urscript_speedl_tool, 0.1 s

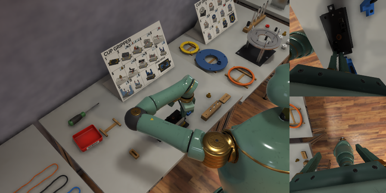R 756 951 880, 0 100 -1, 82 0 -57, 110. L 186 1086 808, 0 100 0, -27 0 96, 8. Base. Camera 1184, 0 76 65, 100 0 0

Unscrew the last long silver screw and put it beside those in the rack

speedl(in_tool([0.000, 0.000, 0.000, 0.00, 0.00, 0.00]), a=5) # right
rq_move(0) # right
speedl(in_tool([0.000, 0.000, -0.005, 0.00, 0.00, 1.01]), a=5) # left
rq_move(255) # left
set_base([0.000, 0.000, 0.00])
